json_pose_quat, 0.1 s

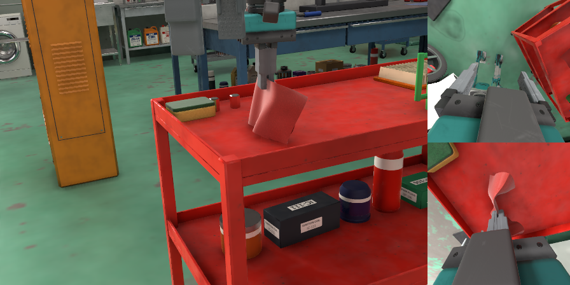R 472 -448 916, 4 -3 -100, -83 -56 -2, 2. L 403 -74 1046, 0 0 -100, 0 -100 0, 94. Camera 215 338 1094, 40 -85 -33, -91 -40 -7
{"right": {"position": [0.472, -0.448, 0.916], "rotation": [0.004, 0.881, -0.472, 0.028], "gripper": 0.002}, "left": {"position": [0.403, -0.074, 1.046], "rotation": [0.000, 1.000, 0.001, 0.000], "gripper": 0.094}}

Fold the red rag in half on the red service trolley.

{"right": {"position": [0.456, -0.463, 0.908], "rotation": [-0.006, 0.890, -0.456, 0.018], "gripper": 0.000}, "left": {"position": [0.403, -0.074, 1.047]}}
